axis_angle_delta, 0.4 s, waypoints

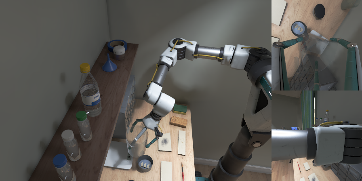R 584 50 200, 43 14 -89, 90 -4 42, 117, tips 0 -63 199, 50 32 200, -64 35 199. Base. Camera 538 643 1089, 6 -75 -66, -100 -8 0

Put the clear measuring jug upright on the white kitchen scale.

position: 9.0 -0.4 -6.0; rotation: 0.07 -0.31 -0.95 1.2; gripper: 10.3; thumb: -0.2 1.6 0.0; index: -1.2 -0.2 0.0; middle: 2.7 -1.9 0.1
base: 0.0 0.0 0.0
